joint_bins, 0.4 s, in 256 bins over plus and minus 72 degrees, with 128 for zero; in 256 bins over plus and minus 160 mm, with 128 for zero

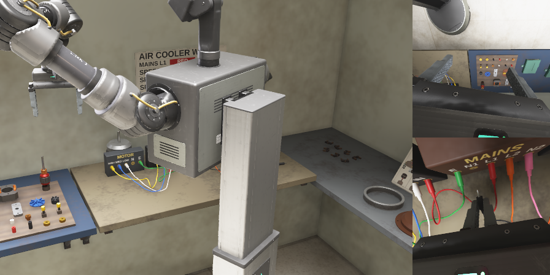R joints 61 65 -97 103 -49 -33 -34, 443 -469 61, 26 -13 -96, -44 -90 0, 11. L joints 154 45 -121 134 -73 42 133, 358 302 506, 0 0 -100, 64 77 0, 110. Torso joints 864. Base. Camera -736 1063 969, 55 -74 -39, -80 -60 2

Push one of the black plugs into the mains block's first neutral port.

133 119 130 102 116 157 119 16 128 128 128 129 128 128 129 255 128 128 128 128
